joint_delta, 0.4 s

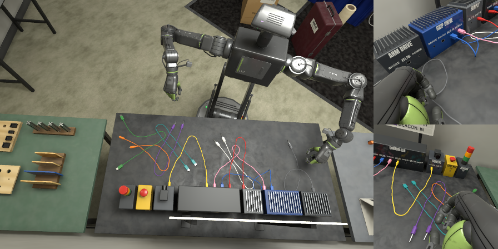R joints -46 74 67 129 91 -69 38, 360 -347 231, 4 38 -93, 100 -7 1, 4, tips 17 33 106, 18 61 108, 6 44 74, -10 40 66, -21 39 59. L joints 65 93 -82 95 120 -38 -12, 424 452 89, -2 -37 -93, -100 6 0, 5, tips 18 -32 106, 18 -62 108, 7 -44 74, -10 -41 66, -21 -39 59. Torso joints 409. Base. Camera 949 -183 1258, -40 -7 -92, -29 96 6

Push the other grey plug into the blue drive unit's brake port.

R499499499500499501500500t500500500i500500500m500500500r500500500l500500500 L515419483374649244086501t500500501i501500500m500500500r500500500l500500500 B500500500
